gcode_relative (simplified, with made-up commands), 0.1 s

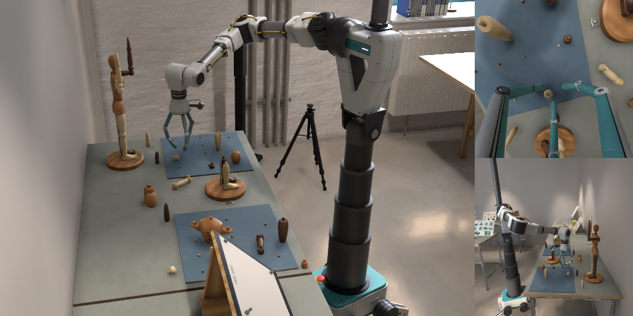R 474 -487 76, 0 1 -100, 92 40 1, 41, tips 0 -26 199, 23 13 199, -23 14 199. Base. Camera 1297 1287 1050, -46 -76 -47, -85 52 0

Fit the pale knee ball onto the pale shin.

G91 G1 X2.8 Y-6.1 Z-5.4 A0.0 B0.2 C-0.6 S40.3
